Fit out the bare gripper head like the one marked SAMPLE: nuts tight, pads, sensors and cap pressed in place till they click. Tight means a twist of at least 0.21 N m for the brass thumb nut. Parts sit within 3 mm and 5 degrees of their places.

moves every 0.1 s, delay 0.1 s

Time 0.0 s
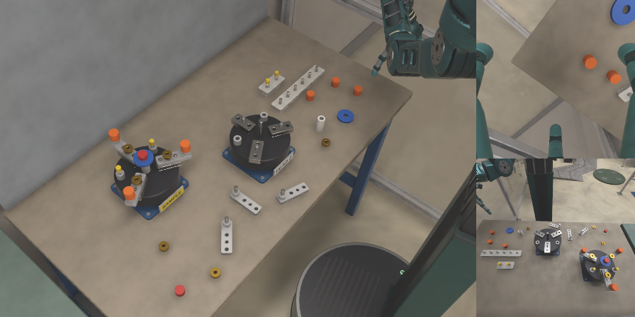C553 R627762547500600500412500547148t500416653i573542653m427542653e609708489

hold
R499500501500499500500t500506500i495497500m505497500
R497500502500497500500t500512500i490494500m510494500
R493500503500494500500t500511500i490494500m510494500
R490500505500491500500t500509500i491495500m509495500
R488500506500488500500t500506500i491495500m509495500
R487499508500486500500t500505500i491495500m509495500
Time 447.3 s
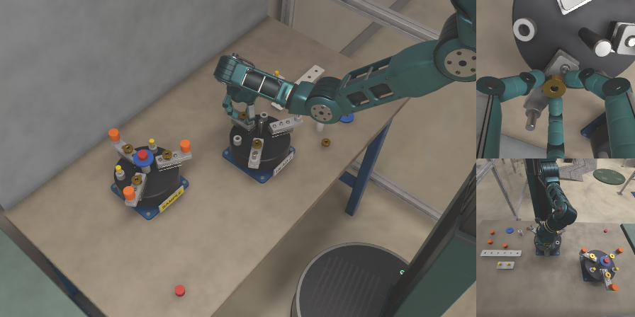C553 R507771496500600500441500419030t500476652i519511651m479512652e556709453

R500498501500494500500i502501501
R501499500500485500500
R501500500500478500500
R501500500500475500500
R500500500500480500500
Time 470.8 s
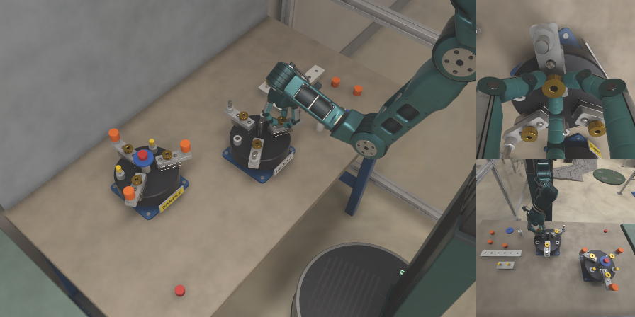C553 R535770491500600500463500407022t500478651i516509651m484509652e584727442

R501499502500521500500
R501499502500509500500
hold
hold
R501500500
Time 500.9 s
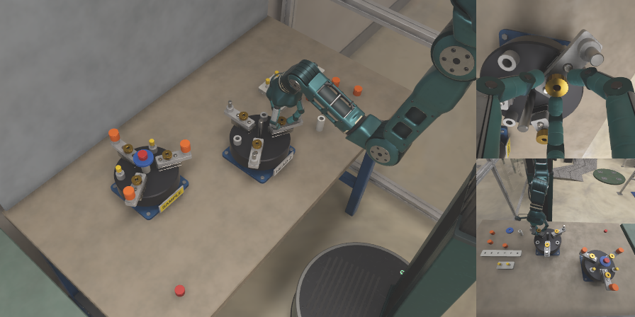C553 R535770491500600500551500414031t500477652i521512653m479512653e594730437

Rt500504501i500500499m505497500
Rt500501500i497498499m502499499
R500501500t500505498i491495496m508495496
Rt500508495i485492493m512493493
hold
R500500500500505500500
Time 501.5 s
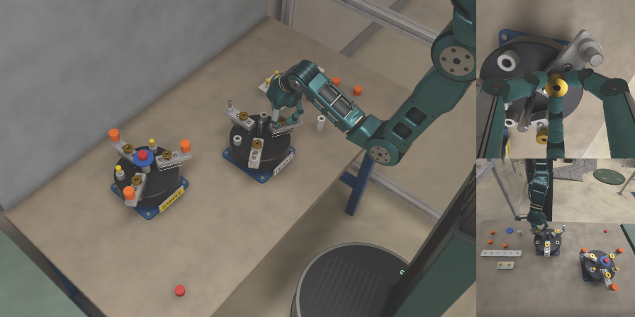C553 R535770491500600500550500414023t500481652i518510653m483510653e594730437

R500500500500517500500i487493494
R500499500500528500500
R500499499500533500500
R500500499500534499500
R500500499500534499500t500509496m512493494
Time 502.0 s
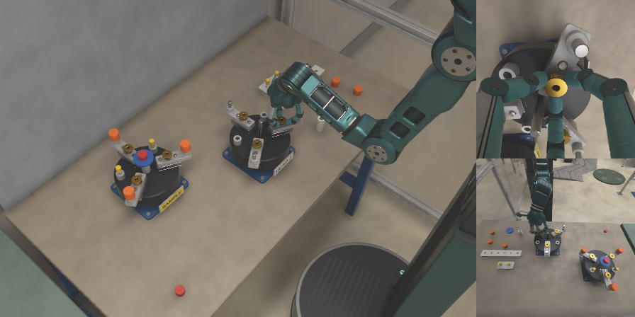C553 R535770491500600500518500402023t500480652i518510652m484509652e591729438

R500500499500533500500t500508497m511494495
R501500499500533500500
R501500499500533500500t500509496m512493494
R501499499500533499500
R501499499499528499500
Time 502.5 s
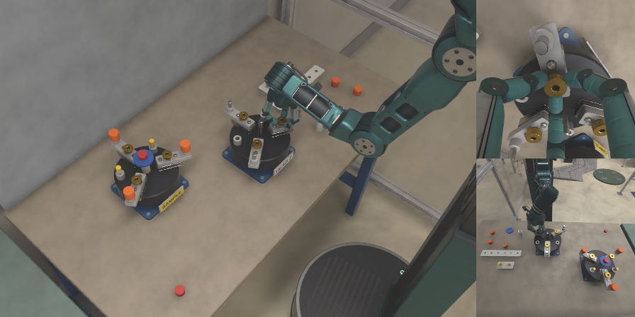C553 R535770491499600500459500409023t500480652i517510652m484510652e583727442

R501500499499516500500t500510495i486492493m514492492
R501499499500505500500t500512495i485491492m515491492
Rt500510496i486491493m514492493
Rt500511495i485490492m515491492
R500500499500500500500t500512494i484490491m516490491
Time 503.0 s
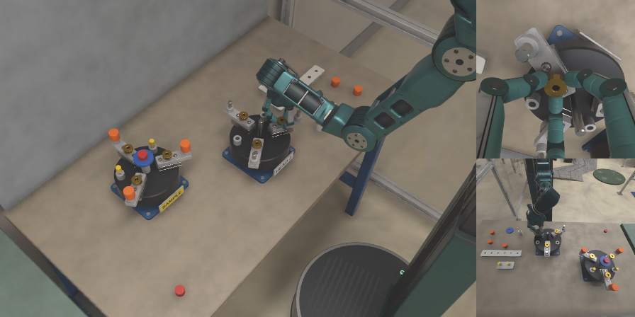C553 R535770491500600500436500423022t500480652i517510652m484510652e579725444

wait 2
Ri484490492
Rt500509496i489493494m511493494
Rt500503499i497498499m503498499
Rt500499500i501500500m499500500
Rt500499500i501501500m499501500
Rt500498500i501501500m499501500
R500500500t500498500i502501500m498501500
hold
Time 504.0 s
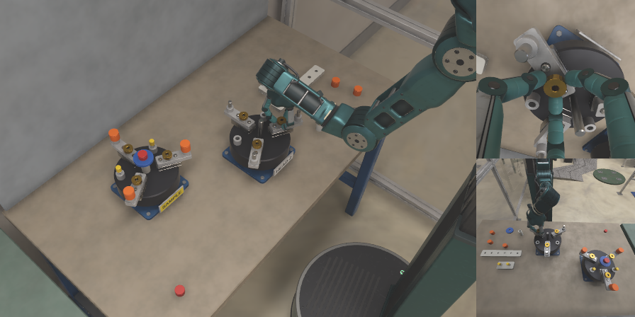C553 R535770491500600500436500423027t500478652i519511652m481511653e579725444

hold
Ri501501500m498501500
Rt500499500
R500499500500496500500
R500500499500481500500
R501500499499466500500
R501500500500459500500
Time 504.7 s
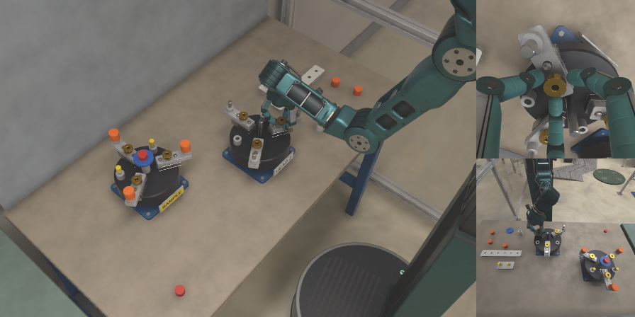C553 R535770491500600500451500413032t500476652i521512653m479512653e581726443

R501500500500459500500
R500500500500459500500
R500500500500458501500
R500500501500458501500
R500500500500463501500
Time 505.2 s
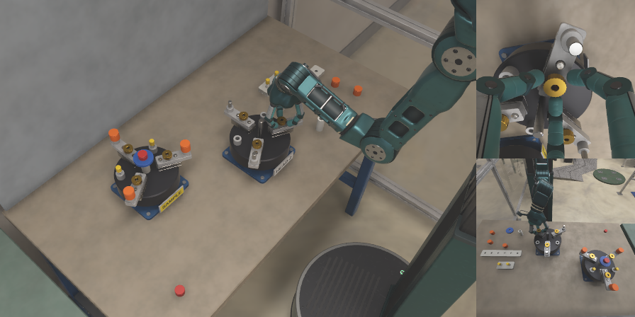C553 R535770491500600499525499403032t500476652i521512653m479512653e591729439

R500500500501477501500
hold
R501500500500499500500
hold
hold
Rt500503501i497498500m503498500
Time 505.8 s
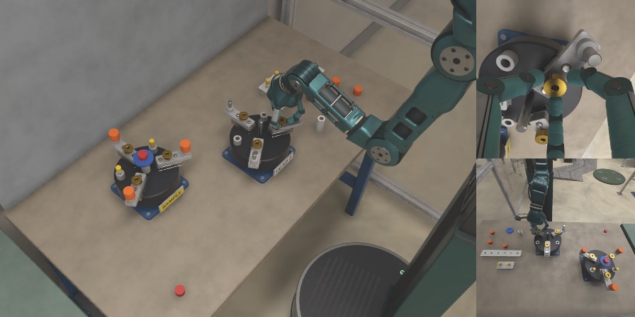C553 R535770491500600500550500414032t500476652i521512653m479512653e595730437

R500500500t500504501i495497500m505497500
Rt500505500
Ri495497500m505497500
R500500500500503500500t500504498i496498498m504498498
R500500500500515500500t500509496i490494494m510494494
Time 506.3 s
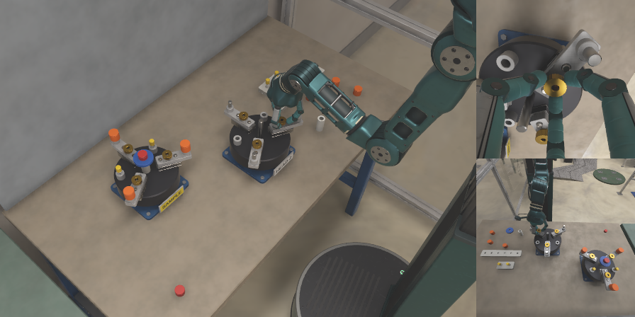C553 R535770491500600500550500413025t500479653i518510653m482510654e595730437

R500501499500527500500t500514494i484491491m516491491
R500500499500533499500t500514493i483490490m517490490
R500499499500533499500t500514494i484491491m516491491
R501499500500533500500
R501499500500533500500
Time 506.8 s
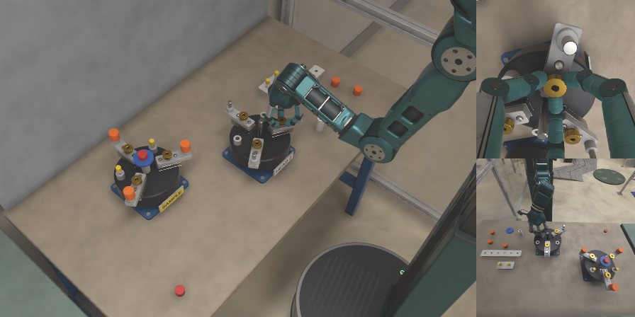C553 R535770491500600500502500400022t500480652i517510652m484509652e590729439

R501499500500534500500
R500499499500534499500
R500499499500533499500
R501499500500530500500
R501499500500518500500
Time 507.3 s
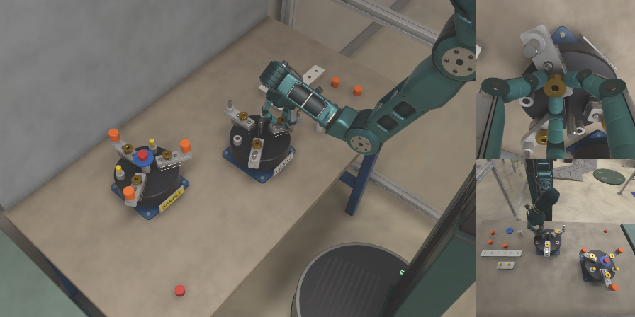C553 R535770491500600500445500417022t500480652i516510652m483510652e582726443

hold
R501499499499501500500
hold
hold
Rt500510496i489493494m511493494
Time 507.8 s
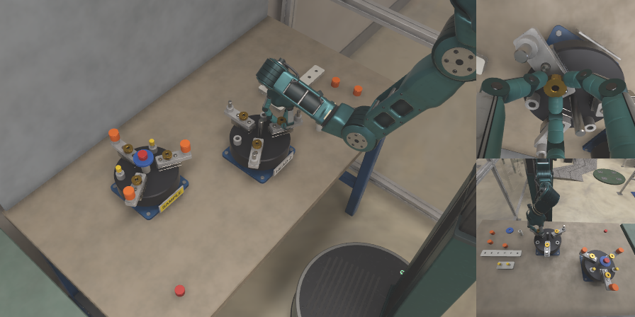C553 R535770491500600500435500424022t500480652i516510652m483510652e579725444

Rt500503499i497498499m503498499
Rt500499500i501500500m499500500
Rt500499500i501501500
Rt500498500i502501500m499501500
Rt500498500i502501500m499501500
R500500500t500497499i502501499m498501499
Ri502501500
Rt500499500
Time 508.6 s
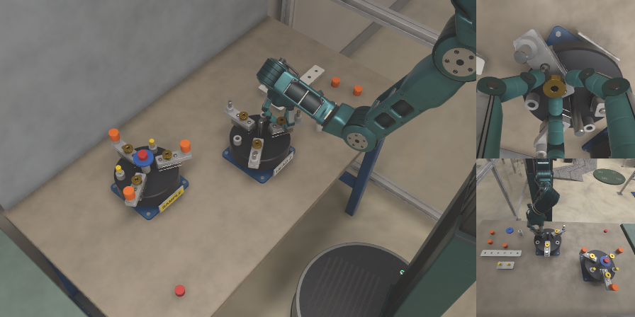C553 R535770491500600500436500423030t500476652i519511652m480512652e580725444

hold
R500500500500496500500
R500500500500481500500i501501500
R500500499500466500500
R500500499500459500500
R500500500500458500500
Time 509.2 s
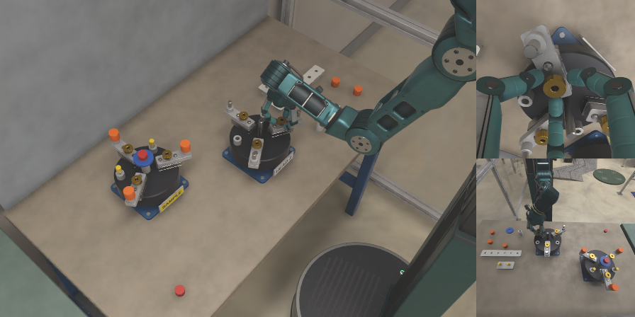C553 R535770491500600499457499410032t500475653i521512652m479512652e583727442

R501500500500459501500
R501500500500459501500
R500500501501458501500
R500500501501462501500
R501500500500477500500
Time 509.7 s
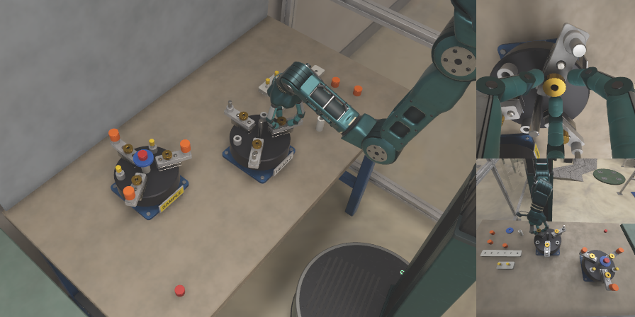C553 R535770491500600499532499405032t500475653i521512652m479512652e593730438

R500500500500492500500
hold
hold
Rt500504500i497498500m502499501
Rt500506500i496498500m503498501
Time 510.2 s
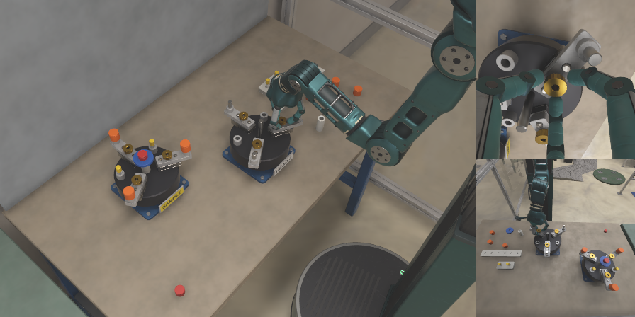C553 R535770491500600500550500414032t500475653i521512652m479512652e595730437

Ri496498500m504498500
Rt500501500i496498500m505497500
R501500500500503500500t500500499i499500500m505497500
R501500500500515500500t500505498i497498498m503498498
R500501500500526500500t500510496i491495495m509495495
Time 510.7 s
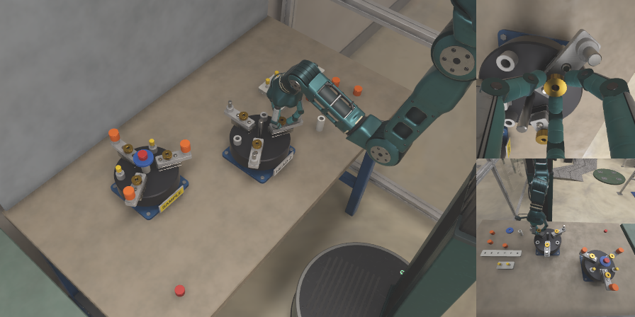C553 R535770491500600500549500413025t500478653i518511653m483510653e594730437

R500501500500532500500t500513495i488493494m511493493
R501500500500534499500i489494495
R501500500500534499500
R501500500500533499500
R501500500500533500500
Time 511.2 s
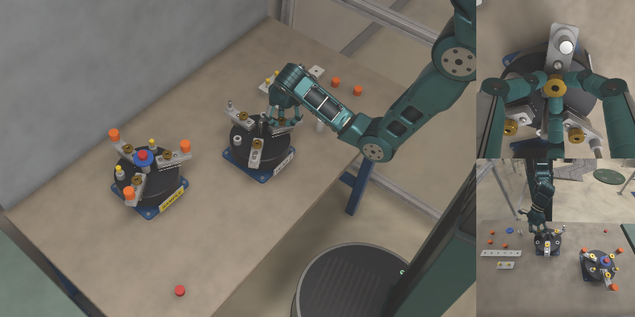C553 R535770491500600500496500400023t500480653i517510652m483510652e589729439

R501500499500533500500
R501499500500533500500
R500499500499530499500
R500499500499519499500t500512495i489493494m513492493
Rt500513495i488492494m513491493
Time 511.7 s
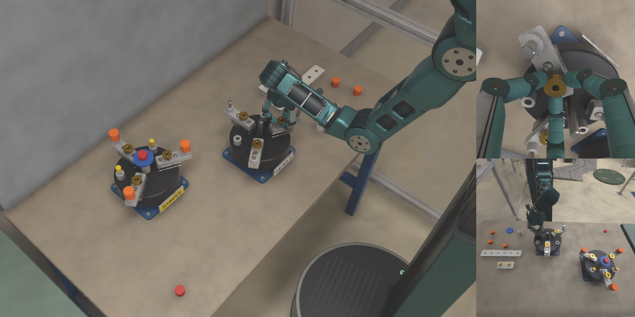C553 R535770491500600500441500419023t500480653i517510652m483510652e580725444

Ri488492494m513491493
Rt500513494i487491493m514491492
Rt500510496i490493495m511493495
Rt500503499i497498499m503498499
Rt500499500i501500500m499500500
Rt500499500i501501500m499501500
Rt500498500i502501500m499501500
Rt500498499m498501499
Rt500497499i502501499m498501499
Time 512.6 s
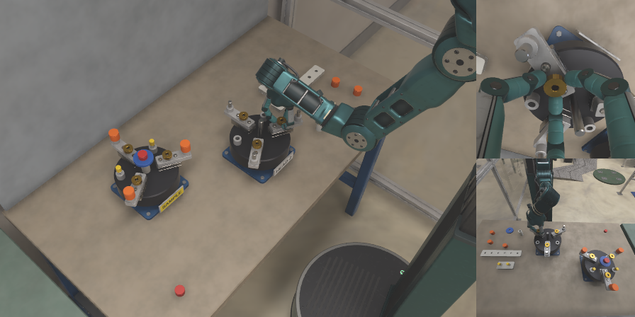C553 R535770491500600500436500423027t500478653i519511652m481511653e579725444

Ri501501500
Rm499501500
Ri501501500
Ri501501500
R500501499
R501501499500496500500
R501501500500481500500
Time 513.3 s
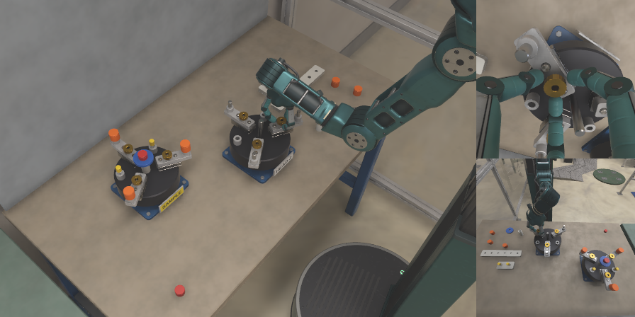C553 R535770491500600500436500423032t500475652i521512652m479512652e579725444

R500500500500467500500
R500500499500460501500
R500500499500458501500
R501500500500458501500
R501500500500459500500
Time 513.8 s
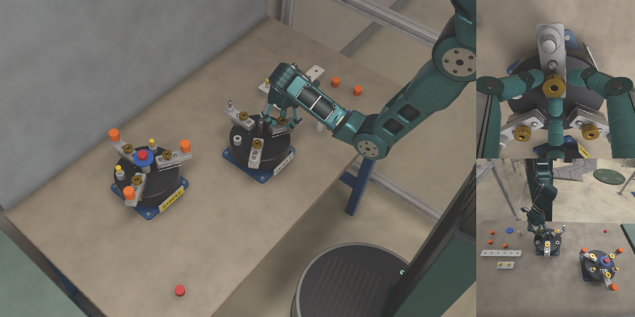C553 R535770491500600499487499401032t500475652i521512652m479512652e587728440

R500500500500459500500
R499500500501462501500
R500500501501477501500
hold
R500500500500499500500
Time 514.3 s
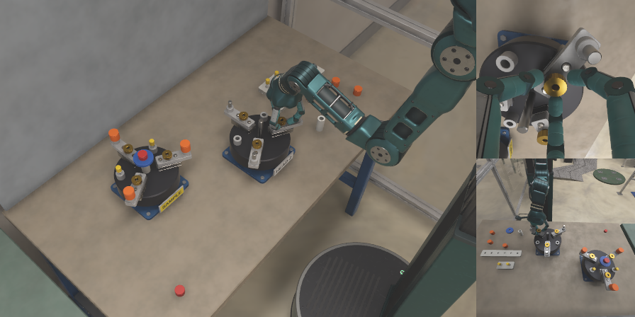C553 R535770491500600500549500413032t500475652i521512652m479512652e595730437

hold
hold
Rt500503500i498499500m502499500
Rt500504500i496498500m503498500
Rt500504500
Rt500504500i496498500m503498500
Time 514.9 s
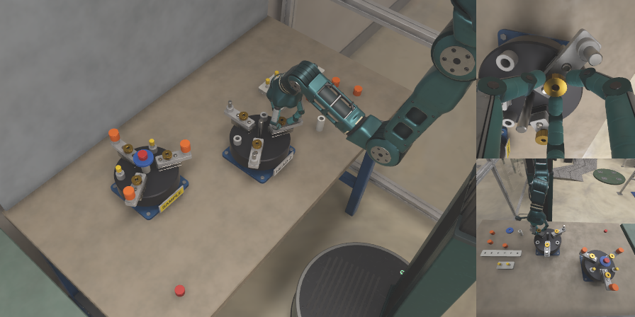C553 R535770491500600500550500414027t500478652i519511652m481511652e595730437

Rt500499500i501500500m503498501
Rt500499500
Rt500504498i495497498m503498498
Rt500510496i489494495m509495494
R501501500500503500500t500509497i490494496m508496495
R501500500500515500500t500509497i489494495m509495495
R501500500500526500500i489494495m510494495
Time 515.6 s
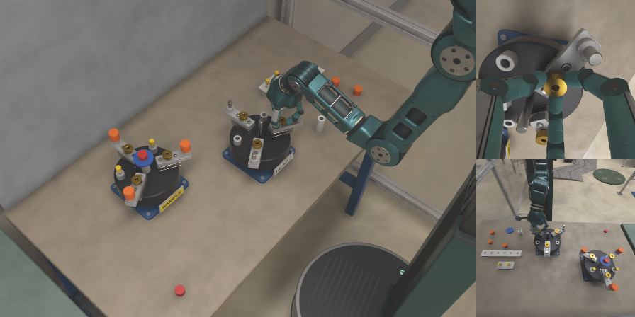C553 R535770491500600500549500413023t500479652i518510652m484509652e595730437

R501500500500532500500t500509496
R501500500500534500500
R501500500499534499500
R501500500499533499500
R501500500500533500500t500510496i488494495
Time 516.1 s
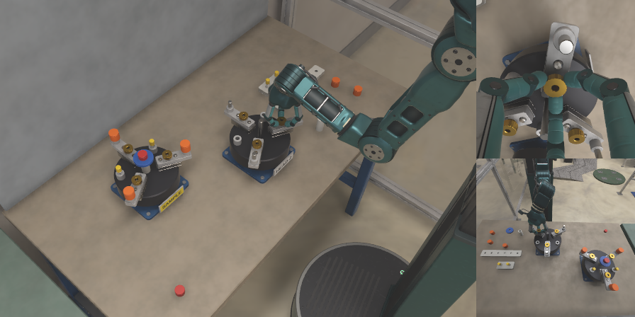C553 R535770491500600500496500400023t500480652i517510652m484509652e589729439

R501500499500533500500t500511496i487493494m512493494
R501500499500533499500t500510496i488494495m510494495
R501500499500530499500t500509496i489495495
R501500499500519500500t500511495i488494494m511493494
Rt500512495i486493493m513492494
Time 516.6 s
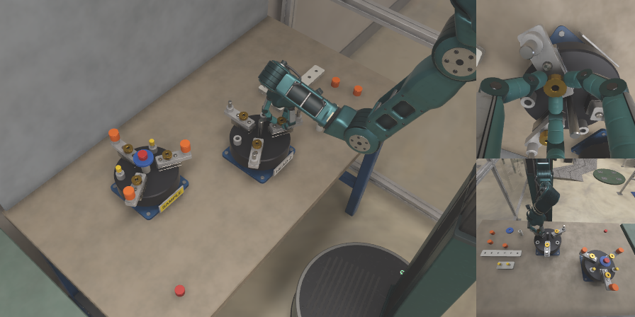C553 R535770491500600501441500419022t500480652i517510652m484509652e580725444

Rt500513494i484492491m514491492
Ri484492491
R501500500500500500500i484492492
Ri484492492
Ri484492492
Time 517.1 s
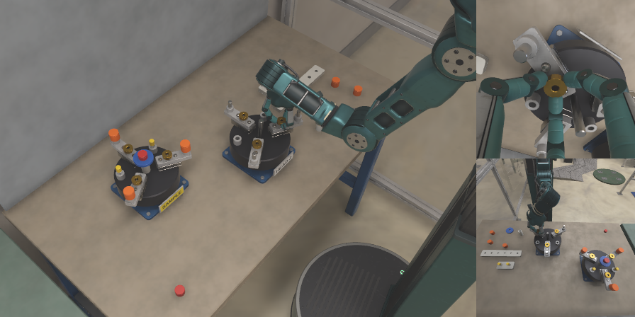C553 R535770491500600501435501424022t500480652i517510652m484509652e580725444

Ri484492492
Rt500510496i487494494m511493495
Rt500504498i495498498m504497498
Rt500499500i501500500m499500500
Rt500499500
Rt500498500i501501500m499501500
R500500500t500498500i502501500m499501500
hold
Rm499500499
hold
R500499500
R501499500499497500500m499501500
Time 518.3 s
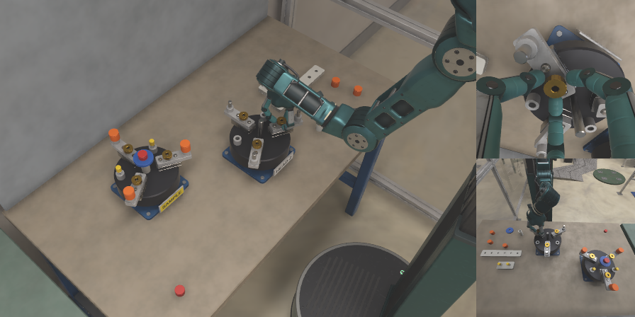C553 R535770491500600501435500424029t500477652i520511652m481511651e580725444

R501500500499484500500t500499500i501501500m499501501
R500501501500469500500
R500500500500460500500m499501501
R500499499500458500500
R500500499500458500500
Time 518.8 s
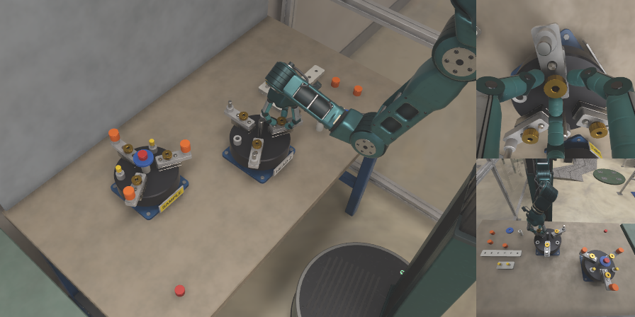C553 R535770491500600499476499403032t500476652i521512652m479512652e585727441

R500500500500458501500
R500500501500458501500
R501500501500460501500
R501500500501474500500
R500500500501490500500
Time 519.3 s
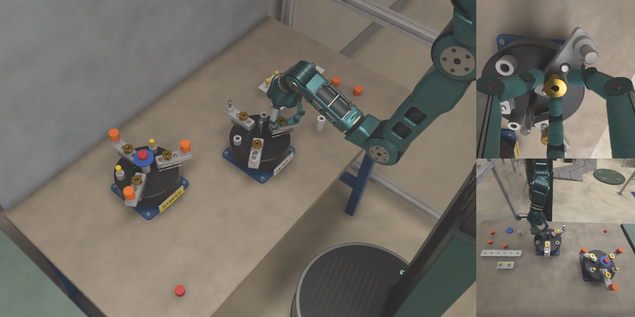C553 R535770491500600499547499412032t500476652i521512652m479512652e594730438

R500500500500498500500
hold
R500500500
Rt500502500i499499500m502499500
Rt500504500i496498500m504497500
Rt500504500
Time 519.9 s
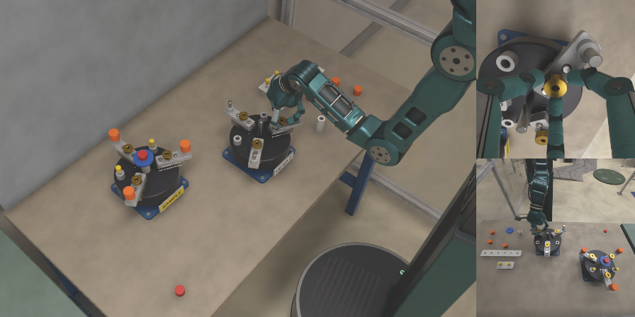C553 R535770491500600500551500414032t500476652i521512652m479512653e595730437

Rt500504500i496498500m505497500
R500500500500502500500t500499500i496498500m501500500
R500501500500512500500t500503499i497498499m504498498
R500501500500525500500t500508496i491495495m510494494
R500501500500532500500t500512495i487492493m515491492
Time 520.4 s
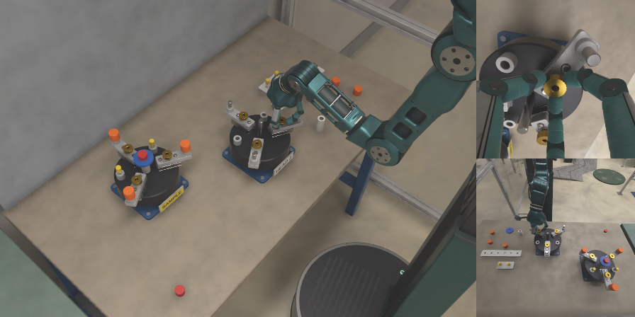C553 R535770491500600500545500411025t500478653i517510653m482510653e594730437

R500500501500534500500t500512495i487493493
R500500500500533500500
R500499500500533499500
R500499500500533499500
R500499500500534500500
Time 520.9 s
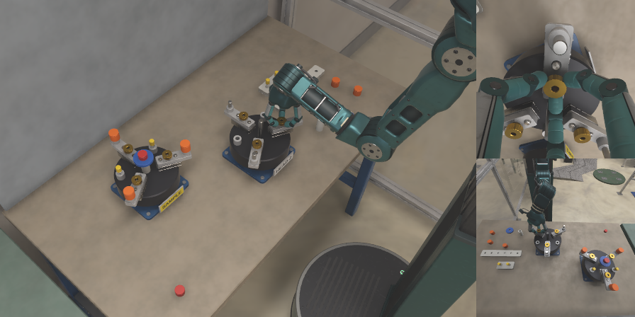C553 R535770491500600500487500401022t500480652i516509652m483510652e588728440

R501499500500534500500
R501499501500532500500
R501499501500521499500
Rt500512495i486492492m515490492
Ri485491492m516490492
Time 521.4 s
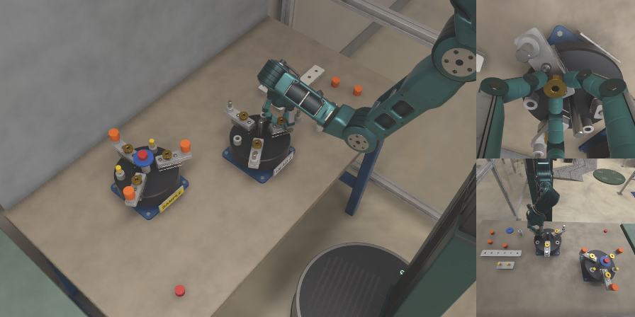C553 R535770491500600500437500422022t500480652i516510652m483510652e580725444

hold
Rt500510496i488493494m513492494
Rt500504499i495497498m505497498
Rt500499500i501500500m499500500
Rt500499500
Rt500498499i501501499m499501499
Rt500498499i502501499m499501499
R500500500t500498500
